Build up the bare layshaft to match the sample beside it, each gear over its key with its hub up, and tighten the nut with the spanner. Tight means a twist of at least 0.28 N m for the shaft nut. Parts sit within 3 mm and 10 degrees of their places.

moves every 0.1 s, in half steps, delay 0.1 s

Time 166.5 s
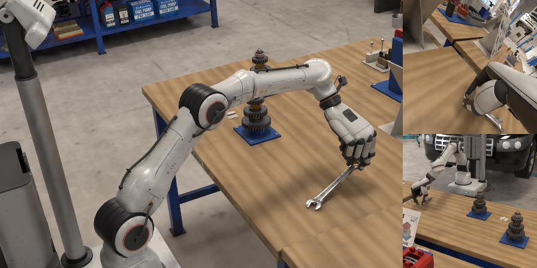C530 R593739593500600500566500425004t522549676i522586677m510563589r485561580l469560573e485660554

R500516500
R500516500
R500516500
R502516499
R502516499
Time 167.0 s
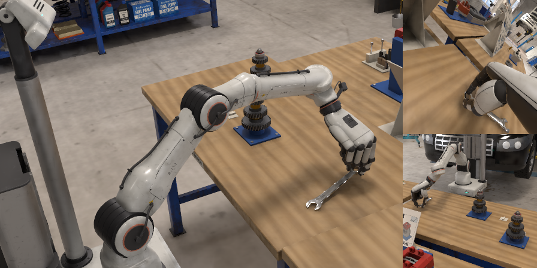C530 R593745594500600500566500425004t522549676i522586677m510563589r485561580l469560573e486662554

R502512499
R500506500
hold
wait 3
R497498497
hold
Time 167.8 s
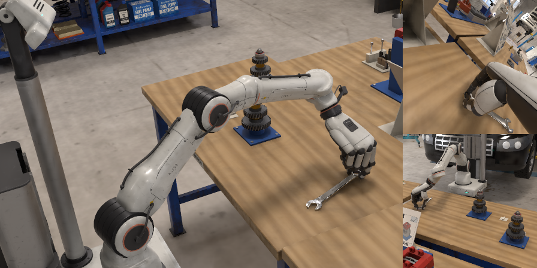C530 R594748594500600500566500425004t522549676i522586677m510563589r485561580l469560573e487663555

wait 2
Rt501505499i501495499
Rt501500500i500499500
Rt500499500i500501500
Rt500498500i500501500
Rt500498500i500502500
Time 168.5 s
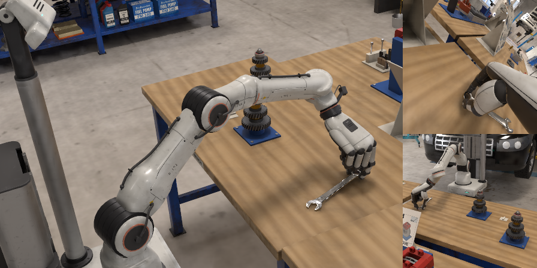C530 R594748594500600500566500425007t522547677i522587678m510563589r485561580l469560573e487662555

Rt500498500i500502500
Rt499489500i499509500m500499506r500500504l501497503
Rt499481500i499517500r500498505l500498504
Rt500478499i500516500m499499511r501496506l501497508
Rt500483499i500511500m499500509r500498508l500499505
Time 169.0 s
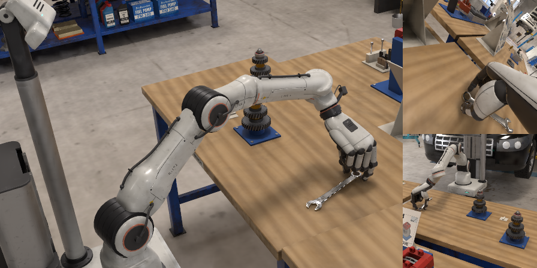C530 R594748594500600500566500425029t521531677i521602678m510562595r486559584l469557576e487662555

Rt500497500m499500508
Rt500505501i499500500r500501505l501500502
Ri500499500m500500503r500500503l501500502
Ri500498500l501500502
Ri500498500l500499503
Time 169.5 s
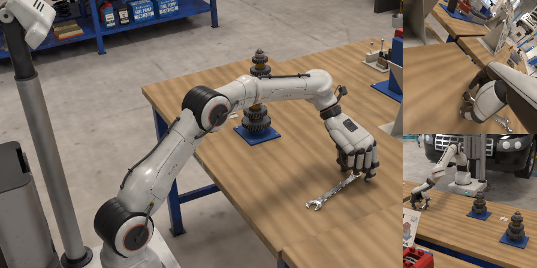C530 R594748594500600500566500425036t521527677i521607678m509562605r486557593l470556583e487662555

Rt500505499i500496500m500500499l500499502
Rt501511498i501491499m500500496r500500497l500500498
Rt500499500i500499500m500500501r500500501l501500500
Rm500500502
R499488498
R499472498t500498500
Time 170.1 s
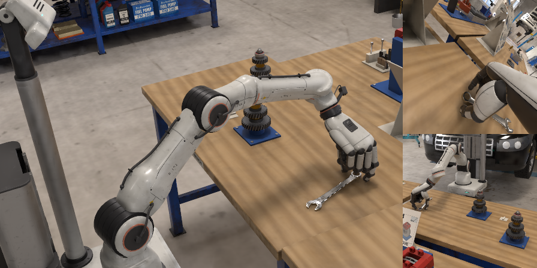C530 R594747594500600500566500425033t521528677i522604678m509562605r486557594l470555584e487662555

R497450497
R490434495
R485420492
R478412490
R474410485
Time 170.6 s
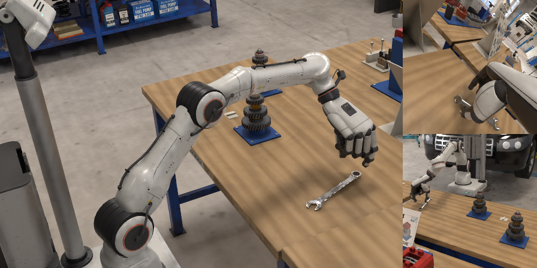C530 R591731593500600500566500425034t521527676i522605678m509562605r486557594l470555584e484658553

R471412485
R474416485
R477426488
R482444492
R486458493
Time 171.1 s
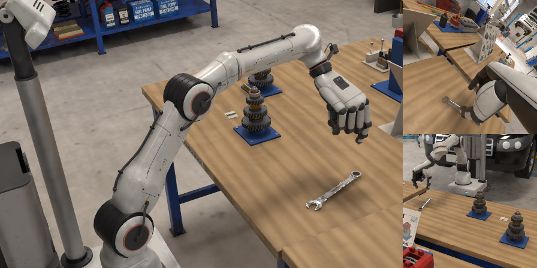C530 R585709590501600500566500425035t521527676i522605678m509562605r486557594l470555584e477650549

R492476494
hold
hold
hold
R499498498
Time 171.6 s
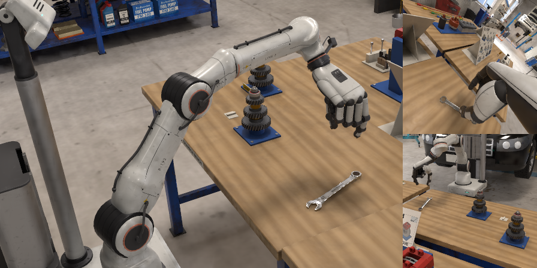C530 R583705590500600500566500425035t521527676i522605678m509562605r486557594l470555584e476649548

hold
hold
hold
hold
hold
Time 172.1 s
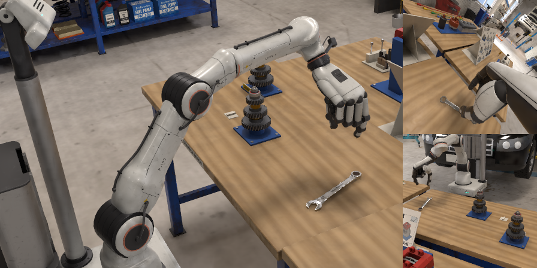C530 R583705590500600500566500425035t521527676i522605678m509562605r486557594l470555584e476649548

hold
hold
hold
hold
hold
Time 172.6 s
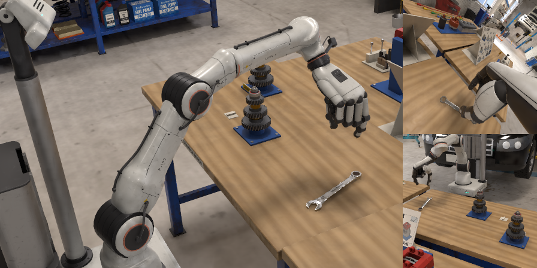C530 R583705590500600500566500425035t521527676i522605678m509562605r486557594l470555584e476649548

done
